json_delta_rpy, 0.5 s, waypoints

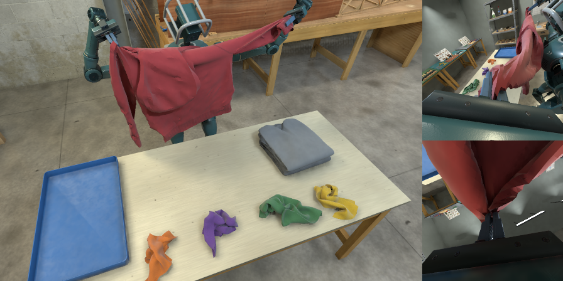R 274 -382 1460, 91 24 -34, -16 96 24, 4. L 264 480 1440, 49 -83 -25, -81 -33 -48, 5. Base. Camera 1432 -355 1938, -67 24 -70, 34 94 0

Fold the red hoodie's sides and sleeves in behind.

{"right": {"position": {"x": 0.2, "y": -0.9, "z": -50.3}, "rotation": {"roll": 0.0, "pitch": -0.2, "yaw": -0.3}, "grip": 0.00}, "left": {"position": {"x": 0.2, "y": -0.1, "z": -52.5}, "rotation": {"roll": -0.2, "pitch": 0.1, "yaw": -0.1}, "grip": 0.00}, "base": {"forward": 0.0, "left": -0.1, "turn_left": 0.0}}
